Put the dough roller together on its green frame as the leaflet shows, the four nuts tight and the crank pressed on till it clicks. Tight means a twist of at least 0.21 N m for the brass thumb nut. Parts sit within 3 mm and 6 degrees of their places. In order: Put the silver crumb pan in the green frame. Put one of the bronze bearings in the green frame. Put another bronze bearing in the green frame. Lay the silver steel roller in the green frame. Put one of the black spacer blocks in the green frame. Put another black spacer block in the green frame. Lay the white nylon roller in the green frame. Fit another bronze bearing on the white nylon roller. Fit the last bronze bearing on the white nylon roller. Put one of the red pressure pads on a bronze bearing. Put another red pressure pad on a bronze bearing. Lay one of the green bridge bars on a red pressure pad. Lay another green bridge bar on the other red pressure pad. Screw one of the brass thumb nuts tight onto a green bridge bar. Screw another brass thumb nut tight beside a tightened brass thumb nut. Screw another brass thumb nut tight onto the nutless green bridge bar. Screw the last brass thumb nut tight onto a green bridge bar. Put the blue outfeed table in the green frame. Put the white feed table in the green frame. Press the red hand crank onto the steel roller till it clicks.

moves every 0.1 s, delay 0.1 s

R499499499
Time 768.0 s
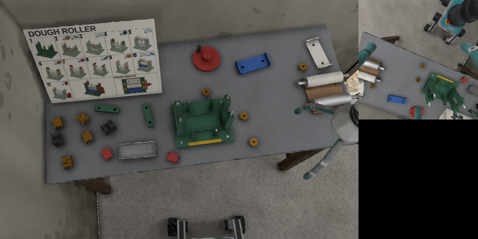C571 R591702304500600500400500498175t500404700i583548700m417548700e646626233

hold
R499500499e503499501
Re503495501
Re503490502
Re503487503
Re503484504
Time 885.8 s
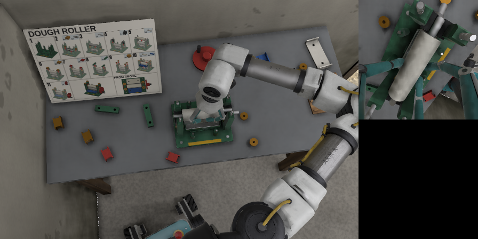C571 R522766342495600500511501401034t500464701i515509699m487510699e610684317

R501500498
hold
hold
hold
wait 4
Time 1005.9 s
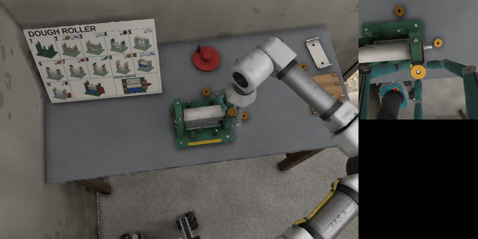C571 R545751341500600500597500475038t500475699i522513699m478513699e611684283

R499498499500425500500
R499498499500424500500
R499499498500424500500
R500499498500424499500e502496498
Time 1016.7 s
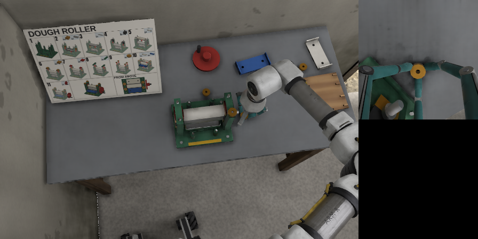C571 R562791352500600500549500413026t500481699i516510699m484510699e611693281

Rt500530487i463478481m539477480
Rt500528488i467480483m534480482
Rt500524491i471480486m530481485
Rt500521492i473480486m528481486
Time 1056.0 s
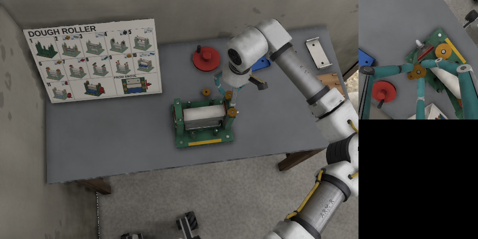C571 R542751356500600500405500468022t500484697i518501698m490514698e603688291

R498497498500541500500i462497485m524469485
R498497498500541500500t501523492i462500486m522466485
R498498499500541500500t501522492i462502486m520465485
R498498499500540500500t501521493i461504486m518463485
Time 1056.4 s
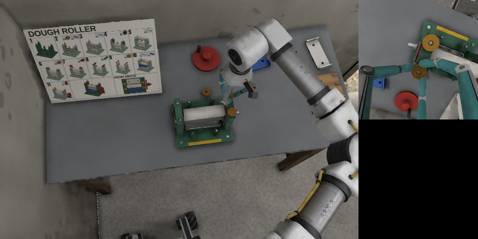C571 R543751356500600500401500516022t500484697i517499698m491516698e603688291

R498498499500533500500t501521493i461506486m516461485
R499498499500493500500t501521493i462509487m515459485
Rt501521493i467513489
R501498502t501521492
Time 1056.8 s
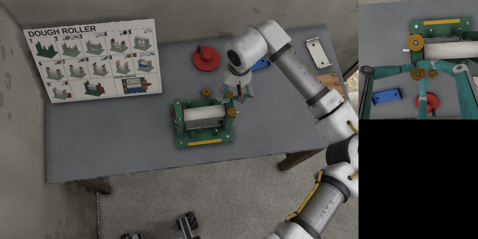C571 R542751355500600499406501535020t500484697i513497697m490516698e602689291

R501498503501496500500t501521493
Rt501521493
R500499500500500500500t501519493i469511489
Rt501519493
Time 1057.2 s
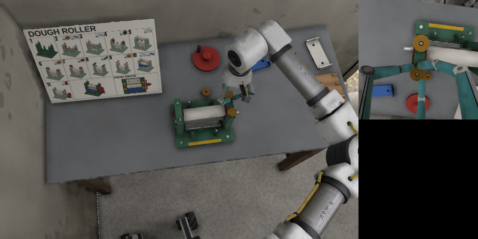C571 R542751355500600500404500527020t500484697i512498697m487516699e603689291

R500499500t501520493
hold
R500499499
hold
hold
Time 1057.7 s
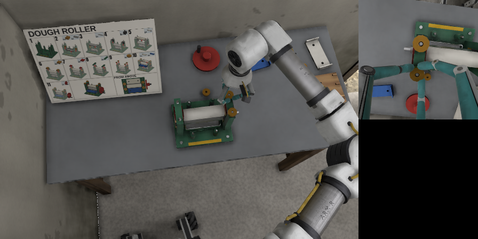C571 R542751355500600500404500527019t500485697i511498697m486516699e603689290

Rt501519493i471511490
R499499499
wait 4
Rt501510497i487503496m514482494
Rt500501500i501500500m501500500
Rt500499500i501501500m499500500
Rt500498500i501502500m498500500
Rt500498500i501502500m497499500
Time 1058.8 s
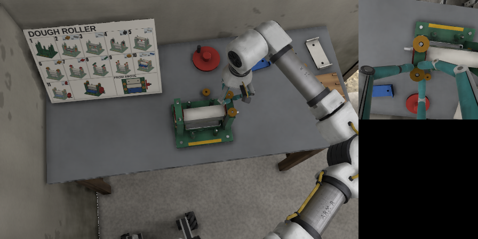C571 R542751355500600500404500527023t500483698i513498697m485518699e603689291

Rt500498500i501503500m497500500
Rt500496500i503504500m496501500
Rt500497500
Rt500500499m499500500
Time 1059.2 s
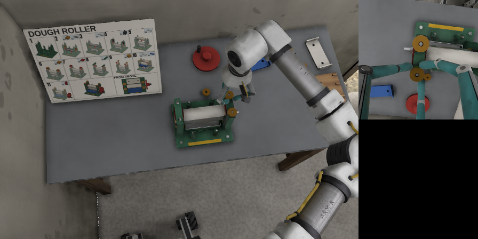C571 R542751355500600499404500527030t500478698i516502697m481518699e603689291

Rt500499500i505505501m500497500
Rt500498501i505507502m499496500
Rt500496502i504508502m498496500
hold
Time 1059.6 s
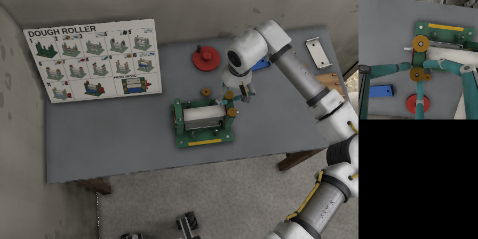C571 R542751355500600499404500527035t500476698i521509698m479515699e603689291

hold
R501497504m500498500
R503497508m500499500
R502497508501500500500
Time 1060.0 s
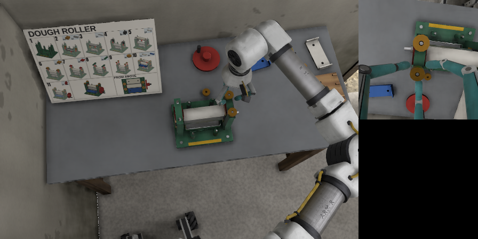C571 R543751357500600499404500527037t500475699i521511699m478513699e602689291

R501498504i501501500
hold
hold
Ri499501500
hold
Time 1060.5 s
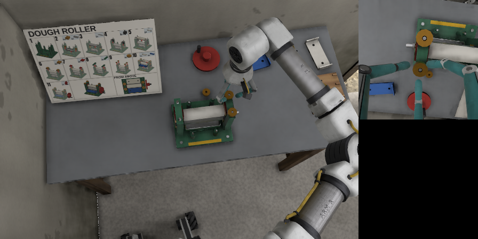C571 R543751358500600500404500527038t500475699i522513699m478513699e602689291

hold
R499498500500499500500
R499498500500486499500
R499498499500462499500
R499499499500441499500i499499500
R499499498500430500500
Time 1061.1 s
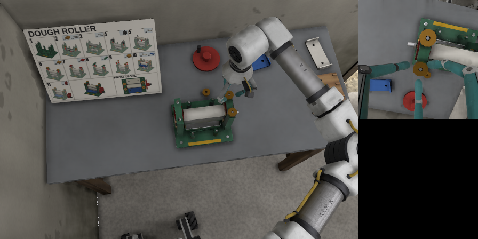C571 R543751358501600500400501502038t500475699i522514699m478513699e602689292

R499499498500427500500
R500499498499425500500
R499499498500425499500
R499499499500425499500
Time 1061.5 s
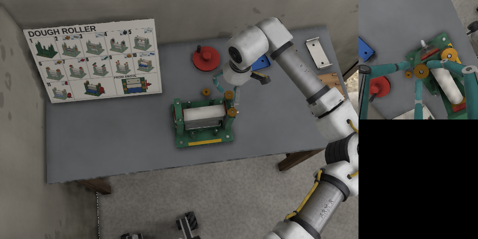C571 R543751357501600500434500425038t500475699i522512699m478513699e602689292

R498499499500438500500
R499499499500462500500
R499499499500483500500t500499500
hold
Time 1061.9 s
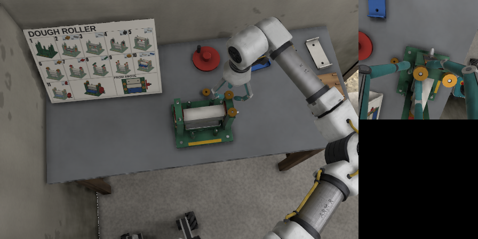C571 R543751358501600500492500400037t500475699i522512699m478513699e602689292

hold
hold
R499498495
R498498493i500501500
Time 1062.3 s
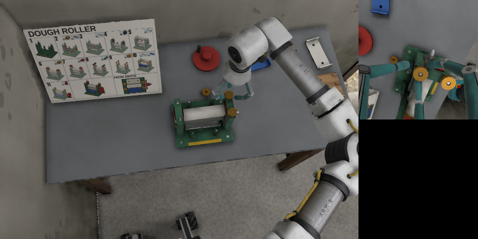C571 R543751357501600500495500400038t500474699i522512699m478513699e602689292

R498499493
hold
hold
hold
hold
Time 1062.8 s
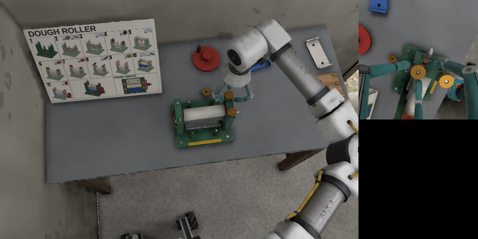C571 R543751356501600500494501400038t500474699i522513699m478513699e602689291

R500498499500501500500t500505500i496497500m503497500
R499498499t500509500
R499498499500502500500t500504500m503498500
R498498499500504500500t500504500i496498500m504498500
R499498499500515500500t500499500i496498500e501498499
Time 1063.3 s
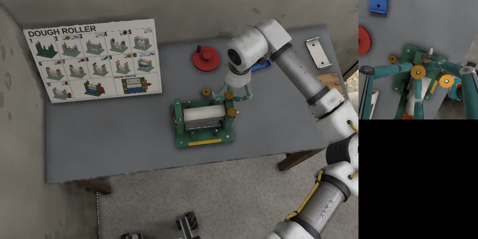C571 R543751356501600500492500400028t500480699i517510699m482511699e602689291

R499498498500527500500m504498500
R500498498500536500500t500507498i491495497m508495497
R500499498501540500500t500520493i476487490m523486490
R500499499501541500500t500528489i467483484m531481484
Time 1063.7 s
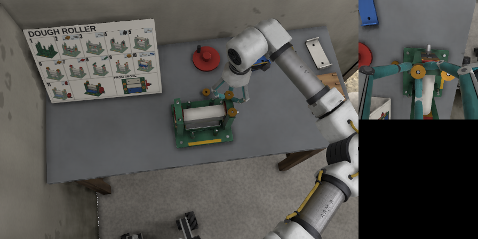C571 R543751356501600500457500410023t500482699i516507699m485511699e602688291

R499498499501542500500t500519493i475489489m523483489
R499498498500542500500i473492490m521480490
R499498498500541500500t500520493i468493488m521475488
R499497498500541500500t500523492i464495486m522471487
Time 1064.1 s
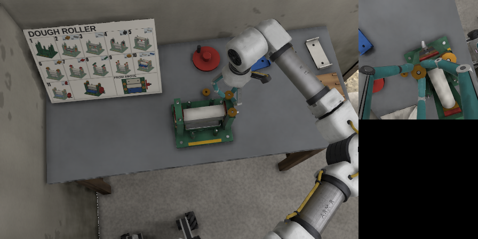C571 R543751356501600500419501441022t500484698i517500698m491516698e602689291

R499497498500540500500t500524491i462498485m520468486
R499497498500533500500t500523492i463502487m516466487
R498496500501524500500t500520493i468508490m513463488
R497496501501518500500t501517494i473513492m510463489e501497500
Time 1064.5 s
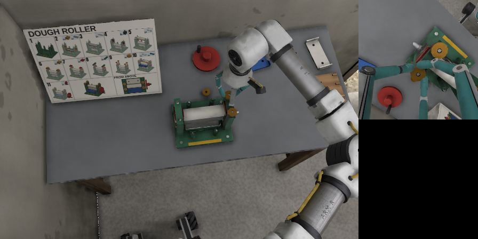C571 R543751355501600500403501477019t500485697i512496697m493519697e602689291

R497496501501515500500t501515495i477514494m507465491
R497496501501514501500t501513496i479514495m505467492
R497496501501514501500t501512496i481515496m503469493
R497496502501514500500t501511497i483515497m502470495
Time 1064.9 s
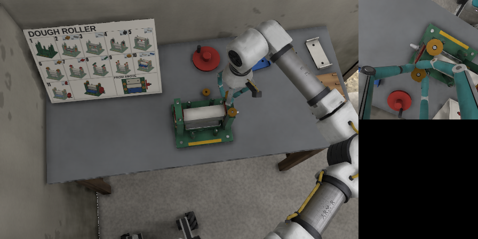C571 R543751355501600500400501494020t500485697i512494696m494520697e603689291

R497496502500514500500t500510497i487505496m506480495
R499499499500499500500t500509497i488506497m504480496
hold
hold
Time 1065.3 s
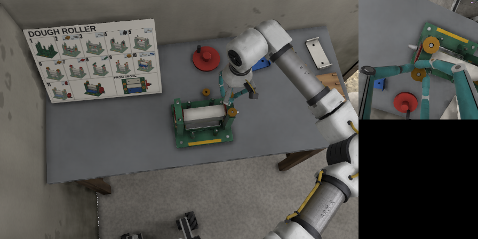C571 R543751355501600500400501498020t500485697i512493696m496520697e603689291

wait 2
Ri490505497m505484496
Rt500506499i493507499m502486498
Rt500498501i502512502m494490501
Rt500491502i510516504m486495503
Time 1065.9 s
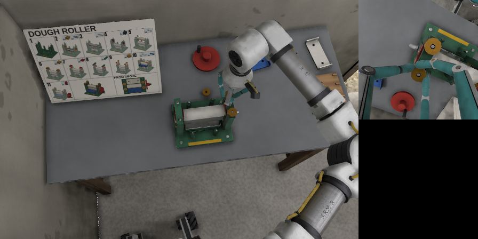C571 R543751355501600500400501497021t500484698i513494696m495521697e603689290

Rt500490502i511517504m484496503
Rt500491501i508513502m484496502
Rt500497500i503506500m490494500
Ri500502500m497496500
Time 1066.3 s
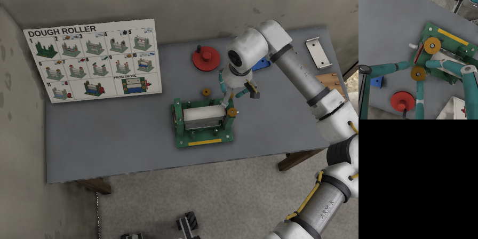C571 R543751355501600500400501497041t500473700i523514700m477514700e603689290

Rm500498500
R498498499t500501500
R498498500
R498497501500500501500m501500500
R498498502
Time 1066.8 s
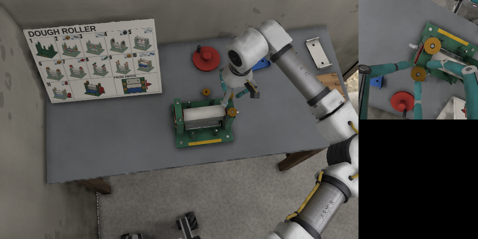C571 R543751356501600500400501497039t500475699i522513700m477512700e603689291

R498498501
hold
hold
hold
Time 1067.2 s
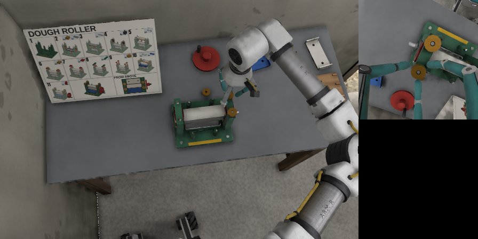C571 R542751356500600500400500497038t500475699i522513700m478512700e602689291

Rt500502500i498499500m502499500
Rt500505500i495497500m505498500
R499499499500501500500t500505500
Rt500505500i495497500m504498500
Rt500501500i499499500m501499500
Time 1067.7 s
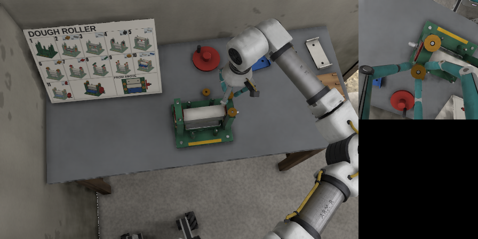C571 R542751356500600500400500498028t500480699i518510700m483510700e602689291

R499498498500502500500t500509497i488493496m512493496
R498498498501507500500t500519493i476486490m524486490
R498498498501512500500i476486490
R498498498500516500500
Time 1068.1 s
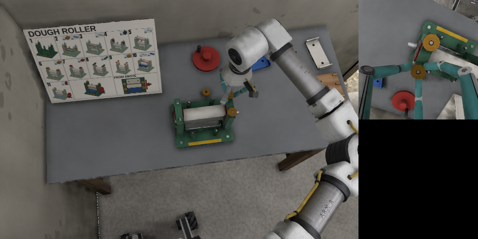C571 R542751356500600500400500507023t500482699i516508699m486510699e602689291

R498498498500517500500t500519493i476487489m521485490
R498498498500518500500t500521492i472487488m523482489
R498498498500518500500t500523491i469487486m524479487
R498497498500518500500t500524491i466487485m524477487
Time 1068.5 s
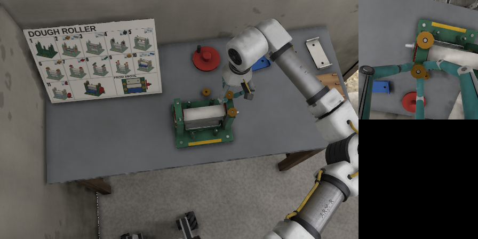C571 R542751357500600500403500524023t500482698i518506699m488512698e602689291

R498497497500517500500t500525491i464488485m524476487
R498497497500514500500i462488483m524476486
R497497496500510500500i461490484m523477487
R499498498500498500500
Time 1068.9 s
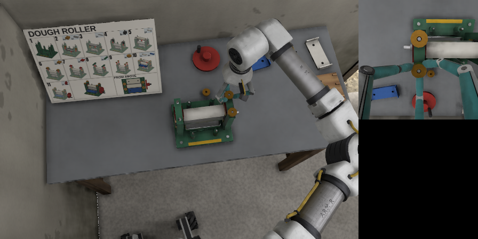C571 R543751357500600500408500540022t500482698i519504699m489510698e602689291

Ri460492484m522476487
hold
Ri460493484
hold
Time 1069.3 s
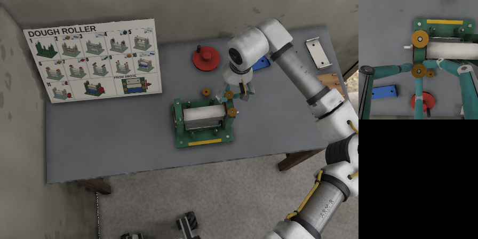C571 R543751357500600500406500535024t500482698i520506699m487509698e602689291

Rt501518494i469494489m518484491
Rt500506498i489498497m506494497
R498498499t500499500i501500500m500501500
Rt500499500m499501500
Rt500498500i501501500m498501500
Rt500498500i501502500m498501500
Rt500495500i504505500m494503500
Rt500492501i504506500m491504501
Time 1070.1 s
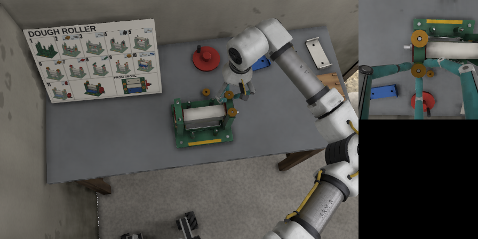C571 R542751357500600500407500536029t500478699i522507699m485511698e602690291

Rt500493501i503505500
Rt500497501i500504500m495501501
hold
hold
